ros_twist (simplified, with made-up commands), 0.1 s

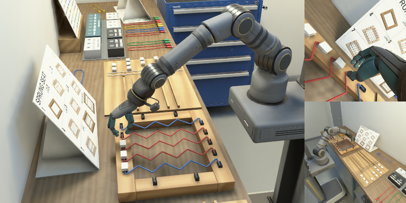R 624 173 73, 2 -3 -100, 100 4 2, 19, tips 13 23 104, 20 55 105, 5 54 105. Base. Camera 636 1123 743, -10 -85 -51, -99 13 -2

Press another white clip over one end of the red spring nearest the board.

twist: {linear: {x: -0.002, y: -0.233, z: 0.013}, angular: {x: 0.00, y: 0.00, z: 0.00}}
gripper: {position: 0.030}
thumb: {thumb_x: 0.000, thumb_y: 0.000, thumb_z: 0.000}
index: {index_x: 0.000, index_y: 0.000, index_z: 0.000}
middle: {middle_x: 0.000, middle_y: 0.000, middle_z: 0.000}
cmd_vel: {linear: {x: 0.000, y: 0.000}, angular: {z: 0.00}}
